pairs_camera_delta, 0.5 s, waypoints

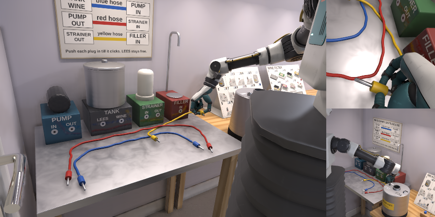R 185 31 994, 19 98 10, -98 17 14, 3, tips 17 33 106, 19 59 108, 6 44 63, -10 42 56, -22 42 51. Base. Camera 433, 6 -93 -35

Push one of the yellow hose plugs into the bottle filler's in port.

position x=-16 y=-4 z=-14 rotation rx=-4.2 ry=+35.9 rz=+7.6 grip=-3 thumb thumb_x=+3 thumb_y=+18 thumb_z=-11 index index_x=+3 index_y=-19 index_z=-12 middle middle_x=+0 middle_y=+0 middle_z=+0 ring ring_x=+0 ring_y=+2 ring_z=-1 little little_x=+0 little_y=+0 little_z=+0 | base forward=+0 left=+0 turn_left=+0.0
